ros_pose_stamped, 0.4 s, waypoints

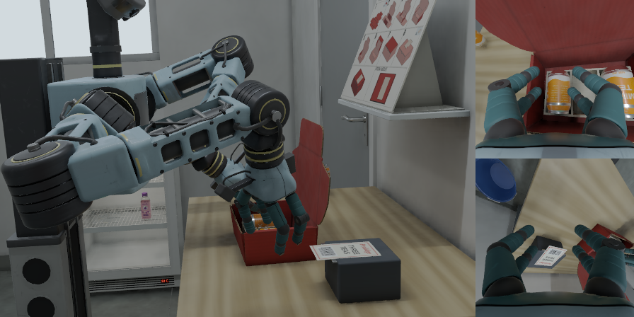R 355 -347 151, 9 31 -95, -54 81 22, 58, tips 19 -37 131, 19 37 131, -19 37 131, -19 -37 131. L 379 61 100, 75 21 -63, 7 -97 -24, 46, tips 19 33 130, 19 -30 130, -19 -30 130, -19 29 130. Base. Camera 263 -1207 433, 5 98 -18, 100 -6 -5
right_pose: {position: {x: 0.3548, y: -0.3468, z: 0.1507}, orientation: {x: -0.272, y: 0.948, z: 0.139, w: 0.088}}
right_gripper: {position: 0.0581}
right_thumb: {thumb_x: 0.0187, thumb_y: -0.0374, thumb_z: 0.1312}
right_index: {index_x: 0.0186, index_y: 0.0369, index_z: 0.1309}
right_middle: {middle_x: -0.0186, middle_y: 0.0371, middle_z: 0.1308}
right_ring: {ring_x: -0.0186, ring_y: -0.0371, ring_z: 0.1309}
left_pose: {position: {x: 0.3789, y: 0.0613, z: 0.0996}, orientation: {x: -0.903, y: 0.018, z: -0.412, w: 0.124}}
left_gripper: {position: 0.0465}
left_thumb: {thumb_x: 0.0190, thumb_y: 0.0329, thumb_z: 0.1302}
left_index: {index_x: 0.0186, index_y: -0.0297, index_z: 0.1303}
left_middle: {middle_x: -0.0186, middle_y: -0.0296, middle_z: 0.1301}
left_ring: {ring_x: -0.0186, ring_y: 0.0294, ring_z: 0.1302}
base: {forward: 0.0000, left: 0.0000, turn_left: 0.000}

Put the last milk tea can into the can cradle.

right_pose: {position: {x: 0.3547, y: -0.3469, z: 0.1508}, orientation: {x: -0.272, y: 0.948, z: 0.139, w: 0.088}}
right_gripper: {position: 0.0578}
right_thumb: {thumb_x: 0.0187, thumb_y: -0.0375, thumb_z: 0.1312}
right_index: {index_x: 0.0186, index_y: 0.0366, index_z: 0.1310}
right_middle: {middle_x: -0.0186, middle_y: 0.0373, middle_z: 0.1309}
right_ring: {ring_x: -0.0186, ring_y: -0.0373, ring_z: 0.1310}
left_pose: {position: {x: 0.3718, y: 0.0596, z: 0.1484}, orientation: {x: -0.902, y: 0.017, z: -0.412, w: 0.126}}
left_gripper: {position: 0.0579}
left_thumb: {thumb_x: 0.0190, thumb_y: 0.0376, thumb_z: 0.1307}
left_index: {index_x: 0.0186, index_y: -0.0368, index_z: 0.1310}
left_middle: {middle_x: -0.0186, middle_y: -0.0373, middle_z: 0.1308}
left_ring: {ring_x: -0.0186, ring_y: 0.0371, ring_z: 0.1309}
base: {forward: 0.0000, left: 0.0001, turn_left: 0.000}
